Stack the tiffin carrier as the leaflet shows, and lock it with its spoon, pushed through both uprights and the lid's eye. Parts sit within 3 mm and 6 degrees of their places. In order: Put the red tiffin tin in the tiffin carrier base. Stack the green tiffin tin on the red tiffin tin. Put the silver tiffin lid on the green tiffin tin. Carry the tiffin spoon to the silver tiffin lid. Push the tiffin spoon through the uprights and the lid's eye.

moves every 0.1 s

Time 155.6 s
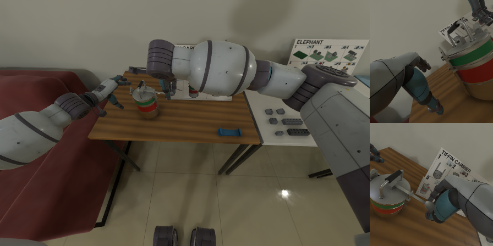C554 R483601367499600503514497599027t521531654i530581655m506577655e594559320 L417618384519582554473557423119t522514651i529372654m505370655e339586237 E503554

Rm500494500
Rt500506499i500496499m500499499
Rt501509498i500494498
Ri500495499
Rt501508498m500498499
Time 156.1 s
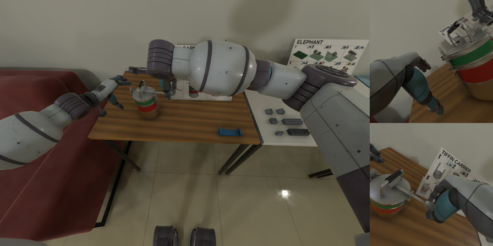C554 R483601367499600504514497599021t522535653i530578654m506576654e594559320 L417618384519582554473557423119t522514651i529372654m505370655e339586237 E503554

Ri500495499
Rt500502500i500498500
Ri500497499
hold
Rt500503499
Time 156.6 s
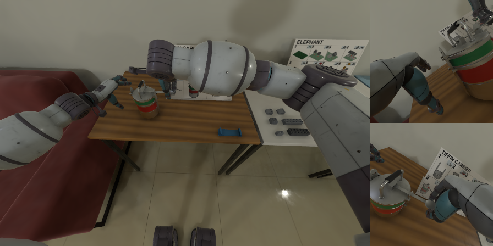C554 R483601367499600503514497599019t522536653i530577654m506574654e594559320 L417618384519582554473557423119t522514651i529372654m505370655e339586237 E503554

hold
hold
Rt500503500
hold
hold
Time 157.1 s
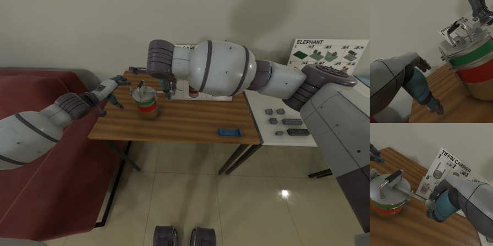C554 R483601367499600503514497599019t521536653i530577654m506574654e594559320 L417618384519582554473557423119t522514651i529372654m505370655e339586237 E503554

hold
hold
Rt500502500i500499500
Rt500499500i500499500
Ri500501500m500501500
Rt500499500
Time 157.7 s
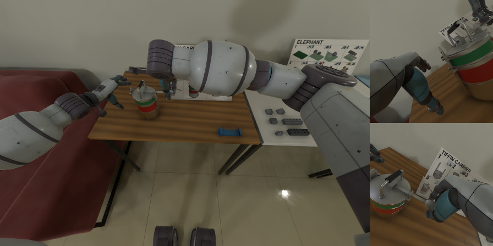C554 R483601367499600503514497599020t521535653i530578654m505574654e594559320 L417618384519582554473557423119t522514651i529372654m505370655e339586237 E503554

Rt500499500i500501500m500502500
Rt500498500i500502500m500502500
Rt500495500i500506500m500506500
Rt500492500i500509500m500512500
Rm500511501
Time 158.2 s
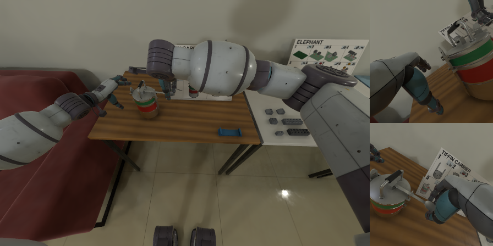C554 R483601367499600504514497599035t521529653i530586654m505584654e594559320 L417618384519582554473557423119t522514651i529372654m505370655e339586237 E503554

Rt500497500
hold
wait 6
R499499500
R498498500
hold
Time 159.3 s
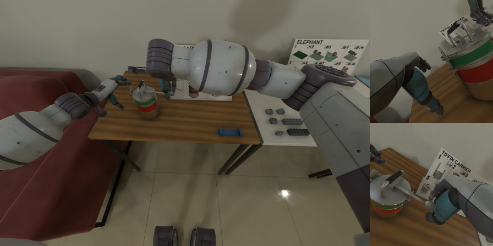C554 R482600367499600504514497599040t521527653i530588654m505588655e593559320 L417618384519582554473557423119t522514651i529372654m505370655e339586237 E503554

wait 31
Rt500502500m500499500
Rt500506500i500497500m500496500
Ri500496500m500495500
Rt500505500i500496500m500495500
Rt500504500i500496500m500495500
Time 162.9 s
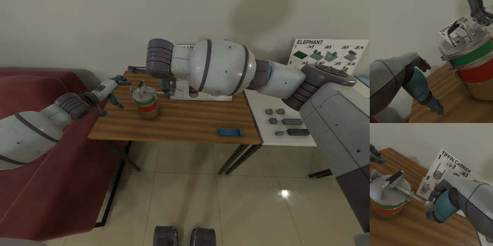C554 R482600367499600504514497599030t521533653i530584654m505583655e593559321 L417618384519582554473557423119t522514651i529372654m505370655e339586237 E503554

Rt500504500i500496500m500495500
Rt500499500i500501500m500495500
Rt500501500i500499500m500499500
Rt501505499i500497499m500499499
Rt501508498i500496499
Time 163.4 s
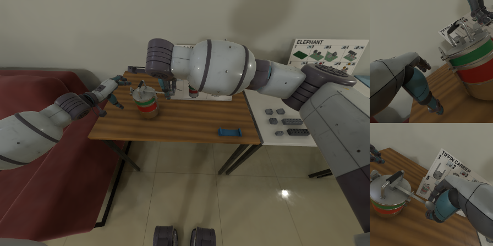C554 R482600367499600504514497599027t521534653i530583654m505580655e593559321 L417618384519582554473557423119t522514651i529372654m505370655e339586237 E503554

Rt501507498
Rm501498499
Ri499496499
Rm500497499
hold
Rt500506499
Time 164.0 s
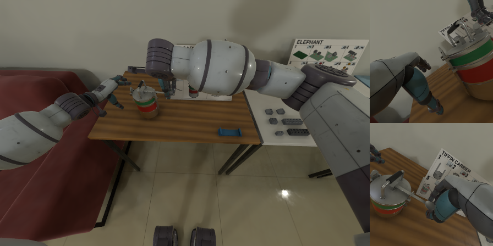C554 R482600367499600504514497599026t521535653i530583654m506580654e593559321 L417618384519582554473557423119t522514651i529372654m505370655e339586237 E503554

hold
hold
hold
hold
R499500500
R498500500
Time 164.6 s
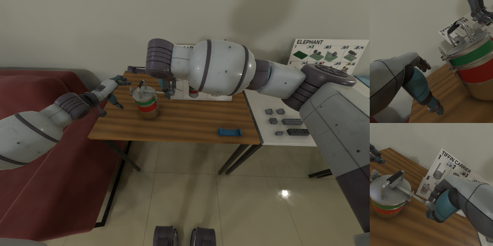C554 R482600367499600504514497599026t521535653i530582654m505579654e593559321 L417618384519582554473557423119t522514651i529372654m505370655e339586237 E503554

R497500500t501507499
R496500501i500495499
R496500501
R496499501
R495499500
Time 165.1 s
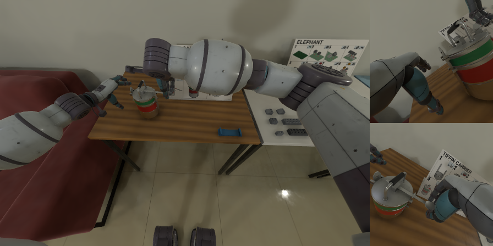C554 R481600368499600503514497599025t521535653i530582654m505579654e591559321 L417618384519582554473557423119t522514651i529372654m505370655e339586237 E503554

R495499500t500508498
R494500501
R494500501
R495500501i500495499
R496500500
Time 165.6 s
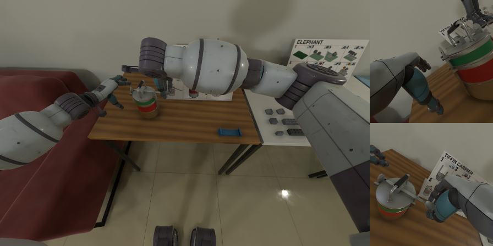C554 R478600368499600503514497599025t521535653i530582654m505579654e589559322 L417618384519582554473557423119t522514651i529372654m505370655e339586237 E503554

R496500500
R496500500
R497500501
R497500500e499496501
hold
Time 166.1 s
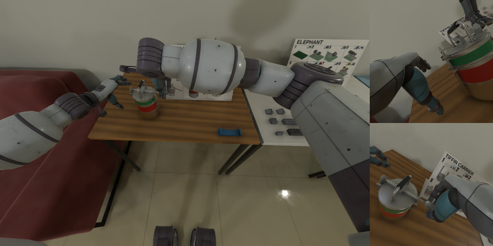C554 R476600368499600504514497599025t521535653i530582654m505579654e587559323 L417618384519582554473558423119t522514651i529372654m505370655e339586237 E503554

hold
R500500500
hold
hold
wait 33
R499500500
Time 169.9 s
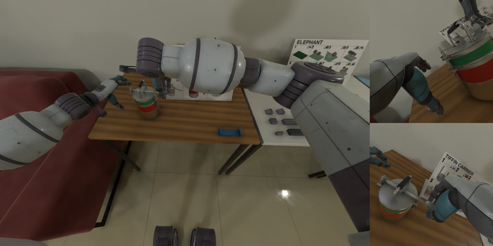C554 R476600368499600504514497599025t521535653i530582654m505579654e587558323 L417618384519582554473557423119t522514651i529372654m505370655e339586237 E503554

R498500501
R498500501
hold
hold
R500500500
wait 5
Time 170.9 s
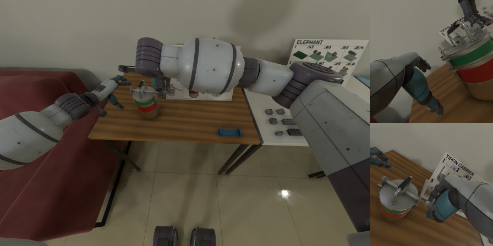C554 R475600368499600504514497599025t521535653i530582654m505579654e586559323 L417618384519582554473557423119t522514651i529372654m505370655e339586237 E503554

hold
R499500500
R498500500
R497500500
R497499500
R498499500
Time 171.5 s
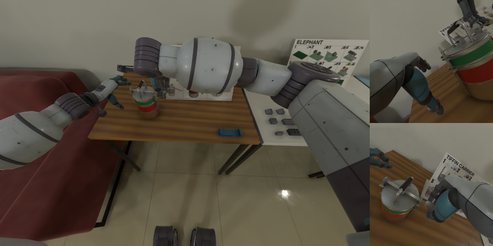C554 R474600368499600503514497599025t521535653i530582654m505579654e585559323 L417618384519582554473557423119t522514651i529372654m505370655e339586237 E503554

R498499500
hold
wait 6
R499500500
R498500500t502508498
R497500501
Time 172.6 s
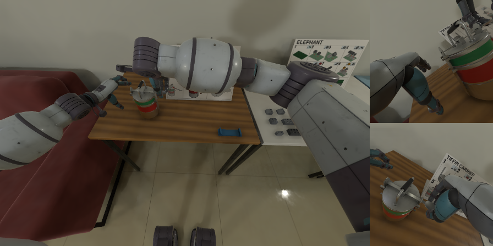C554 R473600368499600503514497599025t521535653i530582654m505579654e584559324 L417618384519582554473557423119t522514651i529372654m505370655e339586237 E503554

R496500501
R496500501
R496501500
R496501500
R496500500
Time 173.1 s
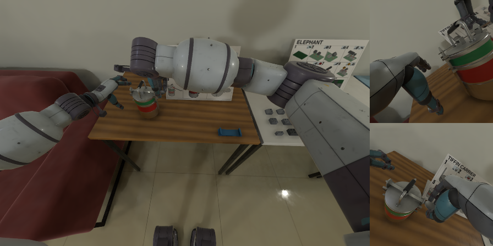C554 R472600369499600503514497599025t521535653i530582654m505580654e582559324 L417618384519582554473557423119t522514651i529372654m505370655e339586237 E503554

R496500500
R497500500
hold
hold
R500500501
hold
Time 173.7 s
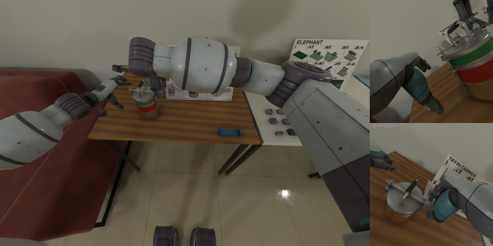C554 R470600369499600504514497599025t521535653i530582654m505579654e581559324 L417618384519582554473558423119t522514651i529372654m505370655e339586237 E503554

hold
hold
hold
Rt500508499
hold
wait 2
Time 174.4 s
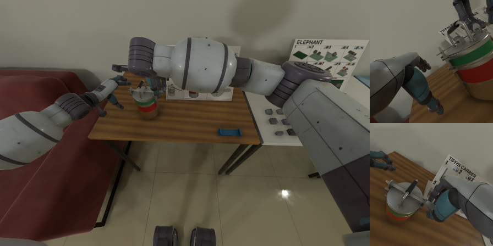C554 R470600369499600504514497599025t521535654i530582654m505579654e581559324 L417618384519582554473557423119t522514651i529372654m505370655e339586237 E503554

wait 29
R501500500
hold
R502500500
hold
hold
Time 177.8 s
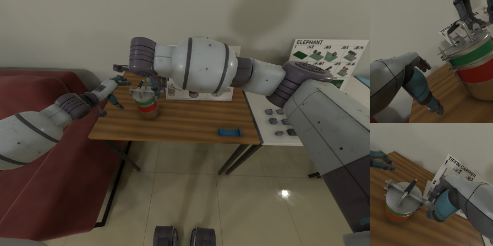C554 R471600369499600503514497599025t521535654i530582654m505580654e582559324 L417618384519582554473557423119t522514651i529372654m505370655e339586237 E503554

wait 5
Ri500495499m500498500
Rt500504499i500498500m500499500
Rt500499500i499500500m500500499
Ri500501500m500500499
Rt500499500m500501500
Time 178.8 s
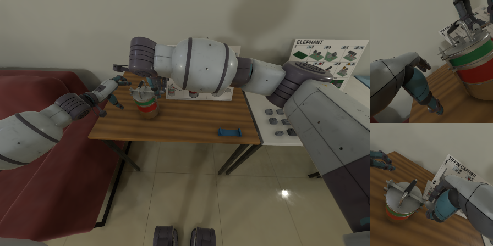C554 R471600369499600504514497599028t521534654i529583655m505580654e582559324 L417618384519582554473557423119t522514651i529372654m505370655e339586237 E503554

Rt500499500i500501500m500501500
Rt500498500i500502500m500502500
Rt500494500i500505500m500506500
Rt501492500i500508500m500509500
Rt501490500i500510500m500511500
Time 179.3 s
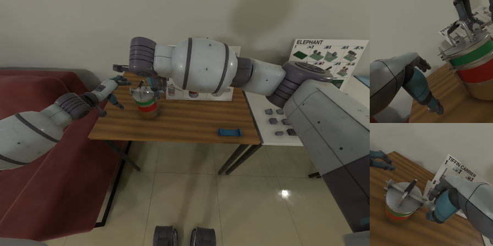C554 R471600369499600504514497599036t521530654i530587655m505585654e582559324 L417618384519582554473557423119t522514651i529372654m505370655e339586237 E503554

Ri500507500
Rt500497500i500502500
Ri500499500
Rm501500500
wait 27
R501496500t500498500i500501500m500501500 L497498500
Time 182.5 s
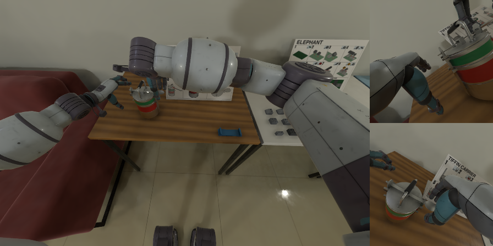C554 R471600369499600504514497599051t521522654i530594655m506594654e582559324 L417618384519582554473557423119t522514651i529372654m505370655e339586237 E503554

R502492500t500495500i500505500m500505500 L494496501
R503487499t500492500i500508500m500508500 L491494501
R504485499t500490500i500510500m500510500e504490501 L491493501
R504483499t500489500i500511500m500511500e505488501 L489491501
R505481499t500488500i500511500m500511500e505489501 L488490502
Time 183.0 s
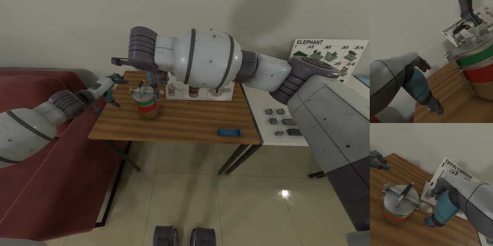C554 R472593369499600504514496599073t521511654i530605655m506605654e583555324 L412615384519582554473558423119t522514651i529372654m505370655e337580236 E503554

R507480498t500488500i500511500m500511500e507490500 L487489502
R510481498t500489500i500510500m500511500e509491499 L488487501
R513482497t500489500i500510500m500511500e512491498 L490484499
R516483496t500489499m500511500e515491497 L491484498
R517482495t501490498i500507500m500511500 L491484498
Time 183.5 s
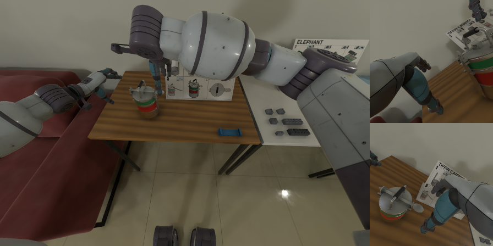C554 R478584367499600504514496599110t521492654i530622655m506623655e588550324 L407608385519582554473558423119t522514651i529372654m505370655e333570236 E503554

R517482495i500505499m500507500 L491483499
R517484495499500500500i500506499 L491483500
R517484496 L492483500
R516485496 L492484500
R515487495e513490496 L492485499
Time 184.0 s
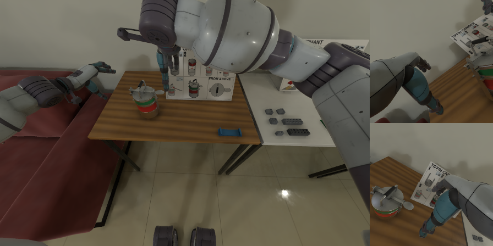C554 R486576365498600503514497599119t522486652i530630653m506630655e596547321 L403600384519582554474558423119t522514651i529372654m505370655e330560235 E503554

R513488495e514481496 L492486499
R511488495e516474495 L494488499
R509489496e512480496 L495490500
R508492497e508490497 L496493500
R505497498 L497497500
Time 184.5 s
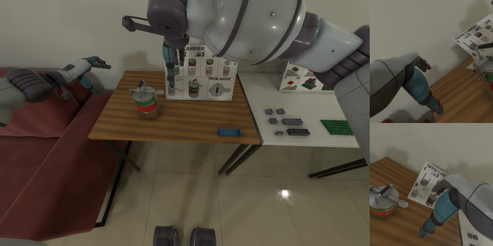C554 R492570362499600503514497599119t522486652i530630653m506630655e602538319 L399593384519582554473557423119t522514651i529372654m505370655e329552234 E503554

hold
hold
L500500500
hold
hold
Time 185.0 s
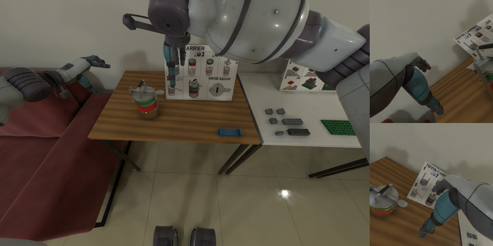C554 R493569362499600503514497599119t522486652i530630653m506630655e602538319 L399593384519582554474558423119t522514651i529372654m505370655e329551234 E503554

hold
hold
hold
hold
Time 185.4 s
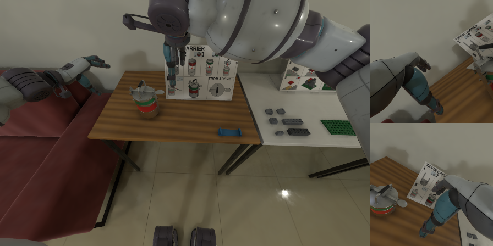C554 R493569362499600503514497599119t522486652i530630653m506630655e602538319 L399593384519582554473557423119t522514651i529372654m505370655e329551234 E503554

hold
hold
hold
hold
hold
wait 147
done
